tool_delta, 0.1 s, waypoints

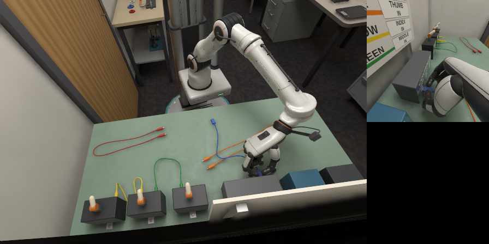R 233 709 211, 4 83 -56, -100 1 -6, 1, tips 21 51 155, 26 82 159, 9 64 89, -14 61 79, -32 60 72. Base. Camera 748, -8 82 56, 100 9 0

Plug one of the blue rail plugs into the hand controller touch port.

R506497500500500499499t506518491i504479488m500500499r500500501l500500500 B500500500
